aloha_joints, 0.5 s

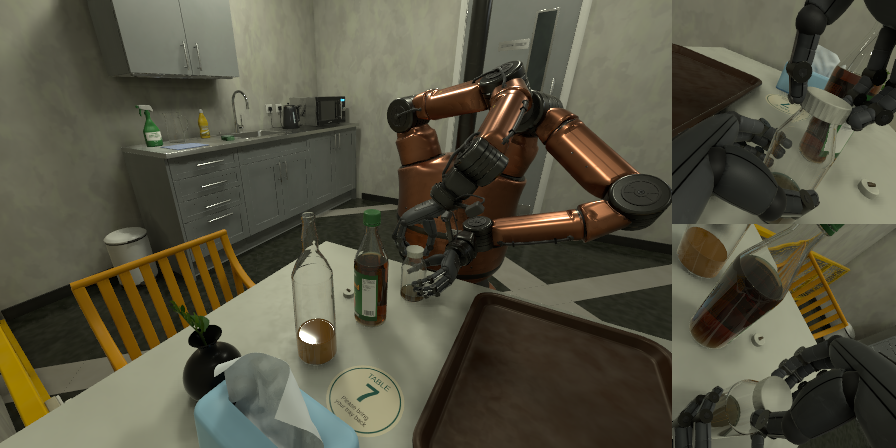R joints -72 95 -66 84 28 55 89, 479 42 121, 0 0 -100, 35 -94 0, 31, tips 13 15 104, 18 58 105, 3 59 104, -11 53 102. L joints 63 99 40 121 -35 -58 -5, 471 44 51, 53 -77 -34, -82 -57 0, 47, tips 12 -12 104, 18 -71 105, 4 -72 105, -11 -72 102. Torso joints 142. Camera 1037 244 426, -75 -54 -39, -58 82 -3
[1.099, 1.728, 0.704, 2.110, -0.609, -1.013, -0.080, 0.58, 0.012, -0.012, 0.104, 0.018, -0.071, 0.105, 0.004, -0.072, 0.105, -0.011, -0.072, 0.102, -1.264, 1.650, -1.153, 1.464, 0.484, 0.952, 1.559, 0.38, 0.013, 0.015, 0.104, 0.018, 0.058, 0.105, 0.003, 0.059, 0.104, -0.011, 0.053, 0.102, 0.142]

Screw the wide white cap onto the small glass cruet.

[1.100, 1.727, 0.704, 2.111, -0.607, -1.013, -0.079, 0.39, 0.016, -0.041, 0.096, 0.017, -0.054, 0.103, 0.004, -0.062, 0.103, -0.011, -0.067, 0.102, -1.262, 1.653, -1.151, 1.464, 0.485, 0.951, 1.561, 0.79, 0.013, -0.002, 0.104, 0.018, 0.076, 0.105, 0.003, 0.075, 0.105, -0.011, 0.072, 0.102, 0.142]
